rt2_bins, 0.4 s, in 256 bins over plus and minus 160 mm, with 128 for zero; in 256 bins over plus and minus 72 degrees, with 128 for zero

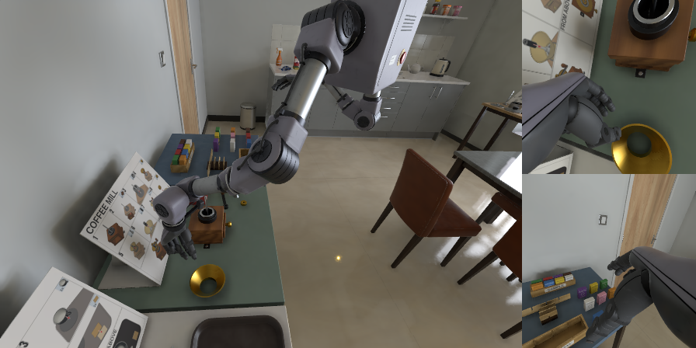R 441 -204 409, 29 49 -82, 96 -13 27, 96, tips 15 -12 123, 26 105 124, 5 106 125, -16 106 122, -40 102 103. L 184 596 91, -58 -1 -82, -82 0 58, 28, tips 15 -25 124, 22 -68 125, 5 -68 125, -11 -40 66, -27 -38 59. Base. Camera -267 833 759, 50 -65 -57, -76 -65 6

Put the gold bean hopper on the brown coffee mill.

0 128 128 128 128 128 128 0 128 128 128 128 128 128 128 128 128 128 128 128 128 128 128 120 132 120 127 132 128 180 128 128 128 128 128 128 128 128 128 128 128 128 128 128 129 128 128 128
